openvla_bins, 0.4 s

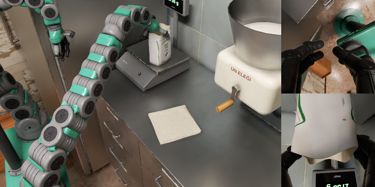R 98 -317 1535, 46 18 87, -79 -38 49, 75, tips 0 -50 145, 12 42 147, -12 41 147. L -364 -177 1386, 7 75 66, -18 66 -73, 15, tips 0 17 145, 12 -16 147, -12 -16 147. Camera 1966, -6 -75 -66

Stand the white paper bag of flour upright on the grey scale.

128 128 128 128 128 128 182 128 120 128 128 138 128 128 139 127 128 128 128 128 128 128 31 128 128 128 128 128 128 128 128 128
